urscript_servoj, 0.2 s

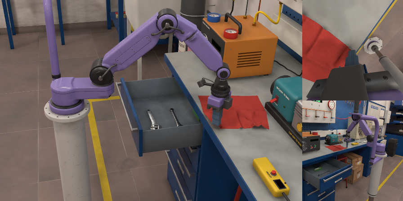R joints 9 5 44 94 0 42 35, 543 -120 271, 0 0 -100, -76 -65 0, 0. Camera 0 -1280 1136, 20 83 -53, 97 -23 1
servoj([0.1525, 0.0862, 0.7675, 1.6339, 0.0037, 0.7405, 0.6160])
rq_move(255)

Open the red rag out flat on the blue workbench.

servoj([0.1634, 0.0945, 0.7785, 1.6480, 0.0037, 0.7157, 0.6097])
rq_move(254)
